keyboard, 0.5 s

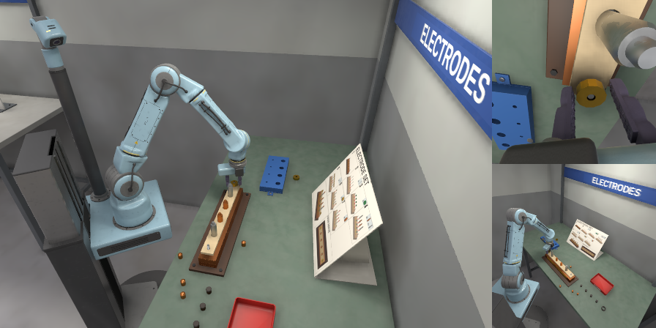R -41 782 1017, 0 100 0, -98 0 -17, 37. Base. Camera 1734, -1 56 83, 100 1 0

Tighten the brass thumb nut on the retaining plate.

> a13 w13 q64
